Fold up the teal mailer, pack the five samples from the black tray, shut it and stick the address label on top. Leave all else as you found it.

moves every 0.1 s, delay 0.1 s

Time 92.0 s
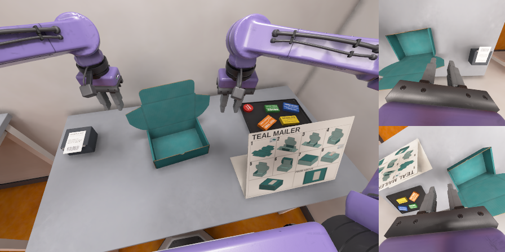C553 R532597339500600500400500502030e603541295 L442597342500600500400500502030e402527269 E491553

hold
L500501499
L501501499
R501501500 L501500497
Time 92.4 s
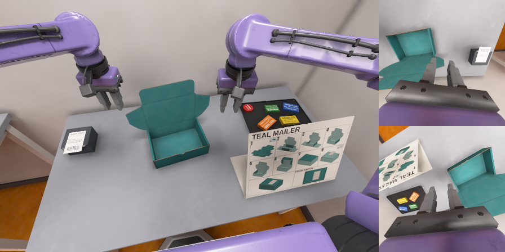C553 R532596339501600500400501502030e603541296 L442597342500600500400500502030e402527270 E491553

hold
hold
hold
hold
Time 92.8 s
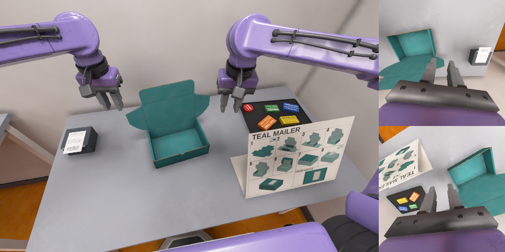C553 R532596339500600500400501502030e603542296 L442596341500600500400500502030e402527269 E491553

hold
hold
B499500495
B496500486
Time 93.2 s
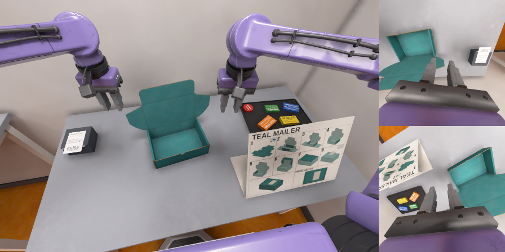C553 R532596339501600500400501502030e603541295 L442596341500600500400500502030e402527269 E491553

B494500475
L502500499 B491500465
B489500455
R502501499 B487501446
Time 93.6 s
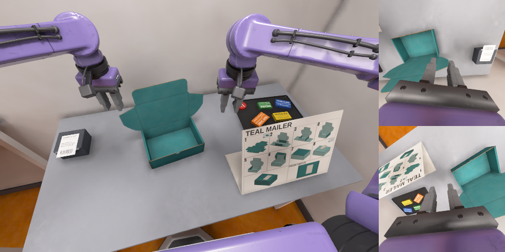C553 R532596339501600500400501502030e604541295 L442596341500600500400500502030e403527269 E491553

B485501438
L501501500 B483501432
B481501426
R501500499 B480501420
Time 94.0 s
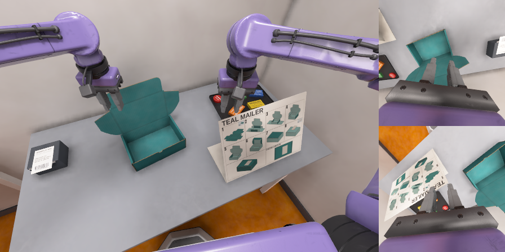C553 R532597339501600500400501502030e604541295 L442596341500600500400500502030e402527269 E491553

B479502416
B478502413
L501501500 B478502411
R500501499 B478502412
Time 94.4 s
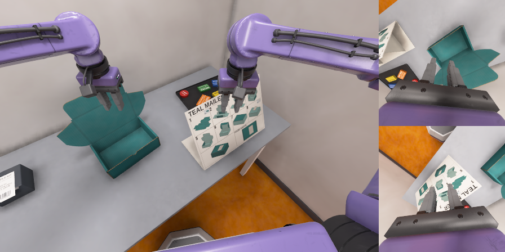C553 R532596339500600500400500502030e604542295 L442596341500600500400500502030e402527269 E491553

B478502412
B478502414
B479502417
B481502422
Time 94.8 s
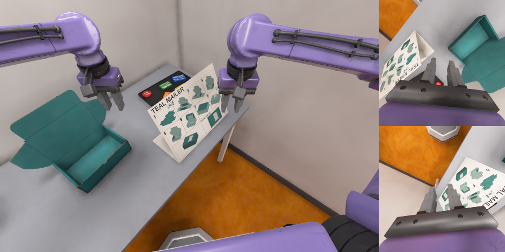C553 R532596339500600500400500502030e604542295 L442597341500600500400500502030e403527269 E491553

L499501499 B482502428
B483501434
L498501500 B485501442
B487501450
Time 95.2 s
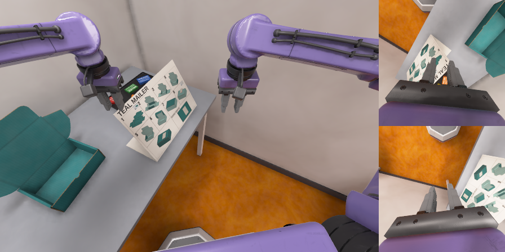C553 R532596339500600500400500502030e603542295 L442596341500600500400500502030e402527269 E491553

R498501500 B490501458
L499501500 B492501467
R498501501 L498502500 B495501477
L498502500 B497501487
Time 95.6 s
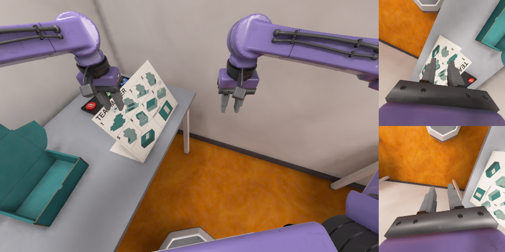C553 R532596339500600500400500502030e603542296 L442596342500600500400500502030e402527270 E491553

R498501501 B502500496
L498501500 B511501500
B524501500
B537500498
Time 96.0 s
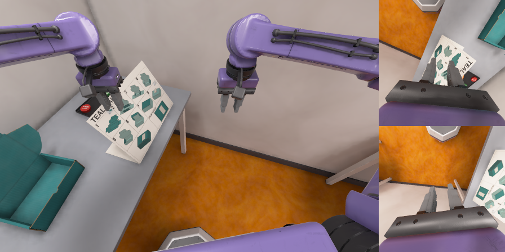C553 R532596340500600500400500502030e603542297 L442596342500600500400500502030e402527270 E491553

B549500495
B558500497
B565500499
B569500498
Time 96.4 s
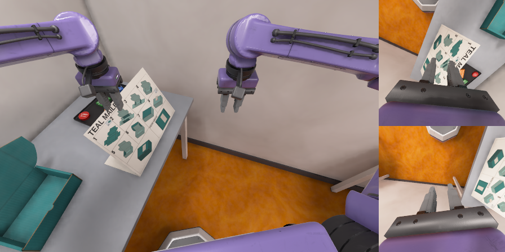C553 R532596339500600500400500502030e603541296 L442596341500600500400500502030e402527269 E491553

B570500499
B569500499
B564500499
B557500499
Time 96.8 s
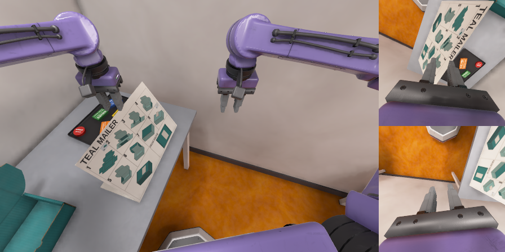C553 R532596339501600500400501502030e604541295 L442596341500600500400500502030e402527269 E491553

B548500500
B537500500
B524500499
R500499496 B511500500
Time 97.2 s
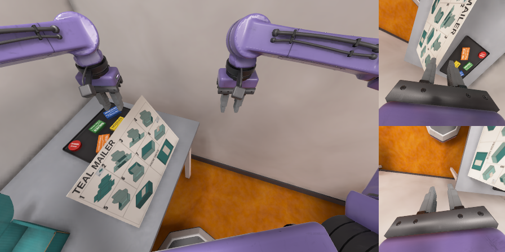C553 R532597339501600499400501502030e603541294 L442597341500600499400500502030e402527268 E491553

B503500504
B500500513
B502500523
L498502500 B504500533
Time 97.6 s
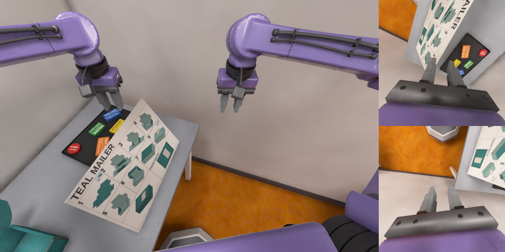C553 R532596339500600500400500502030e603541296 L442596341500600500400500502030e402527269 E491553

R497502503500500500500 B505500540
L497503502 B506500547
L499501499 B507500554
R499500498 B509500562
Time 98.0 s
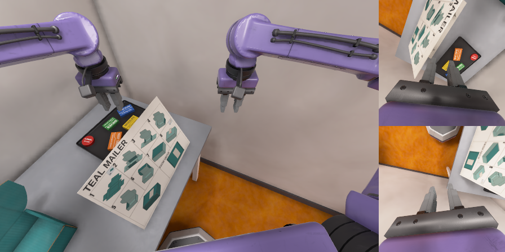C553 R532596339500600500400500502030e603541295 L442597341500600500400500502030e402527268 E491553

L499500498 B509500568
B510500573
B510501578
B511501582
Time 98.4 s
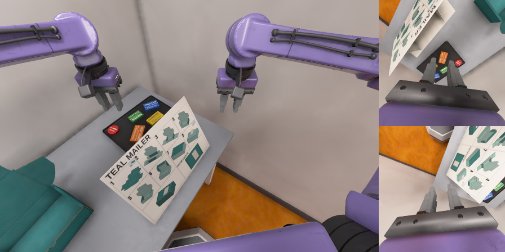C553 R531596339500600500400500502030e603541296 L441596341500600500400500502030e402527269 E491553

L499501499 B512501586
B512501587
B512501589
R499501500 B512501590
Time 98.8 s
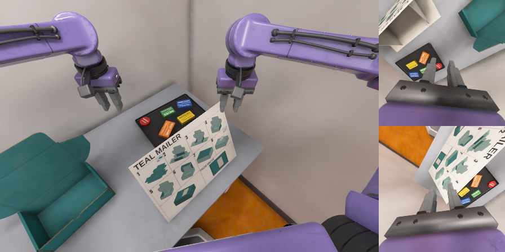C553 R531596339500600500400500502030e603541296 L441596341500600500400500502030e402527269 E491553

B512501590
B512501588
B512501586
B511501583
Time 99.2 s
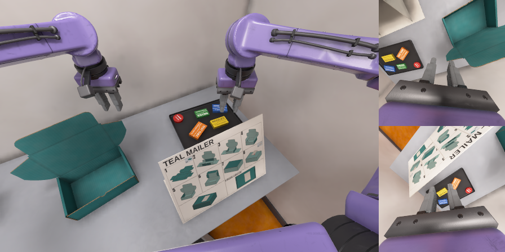C553 R531596339500600500400500502030e603541296 L441596341500600500400500502030e402527268 E491553

B511501579
B510501574
R501501499 B509501569
L501501500 B508501562
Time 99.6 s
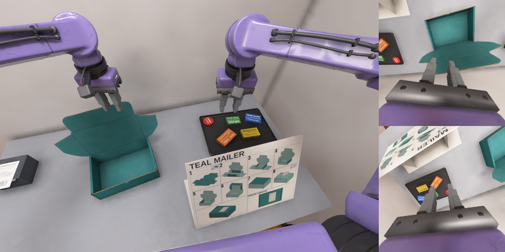C553 R531596339500600500400500502030e603541296 L441596341500600500400500502030e402527268 E491553

B508501555
B507500547
B505500540
B504500532
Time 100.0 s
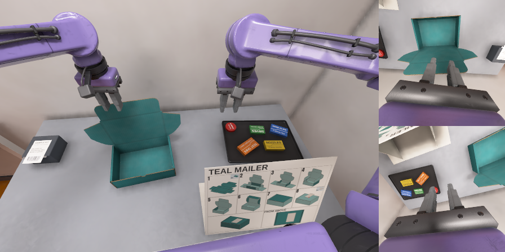C553 R532596339500600500400500502030e603541296 L441596341500600500400500502030e402527269 E491553

R502501499 B503500524
L501500499 B502500514
R502501499 L502501500
hold
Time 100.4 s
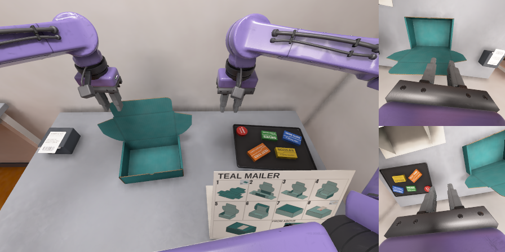C553 R532596339500600500400500502030e604541296 L442597341500600500400500502030e402527269 E491553

hold
hold
hold
R525509503500514500540
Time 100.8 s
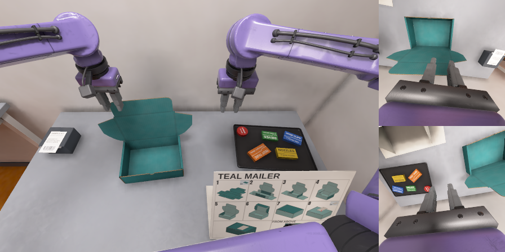C553 R532596339500600500400500502030e603541296 L442596341500600500400500502030e402527269 E491553

R552518507500529500540
R576526510500542500534e545525468
R585528510500546500500e545531465
R585529510500546500500e541534464 L502501499
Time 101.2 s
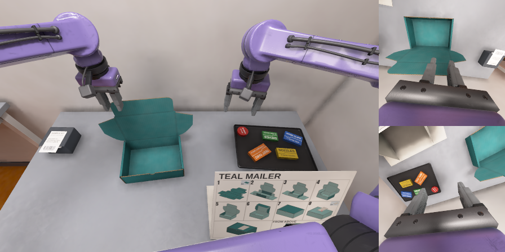C553 R544600341500600500403500526076e612545290 L442597341500600500400500502030e403527269 E491553

R581531509500545500500e535533464 L498504499500501500500
R572535509500541499500e528533469 L491510496500504500500
R563540507500536499500 L485517492500507500500
R551548506500528499500 L477527487500511500500
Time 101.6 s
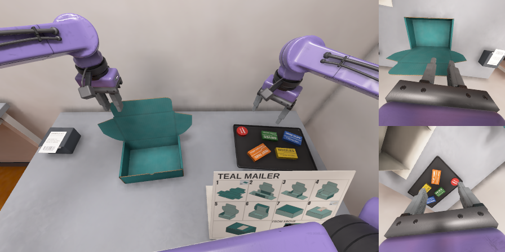C553 R570610344499600500427499569076e623556279 L441597341500600500400500503030e401527269 E491553

R539555505500521499500 L470536482500515500500
R525564503500514499500 L461546477500520500500e461526482
R513569502 L454555473500524500500e456534478
R506574500 L448561470500527500500e455540474
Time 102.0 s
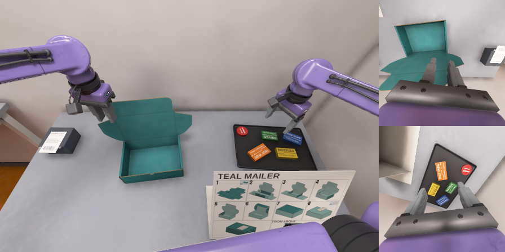C553 R584626346499600500449500586076e627564274 L433607336500600500402500518030e393532265 E491553

R502575500 L446564469500528500500e457543470
R501577500 L446565468500528500500e461545468
R500573500 L449562469500527500500e468543469
R500554500 L463545477500520500500e479530476
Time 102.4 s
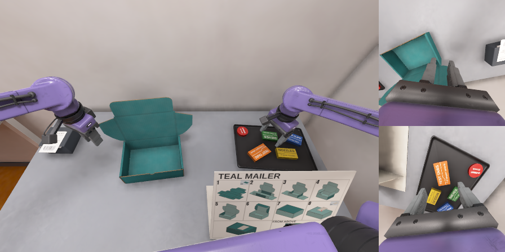C553 R586649346500600499452501588076e626566278 L416627326500600500412500547030e379545256 E491553

R500531500 L479526487e489517486
L493509495500504501500e496506495
hold
hold
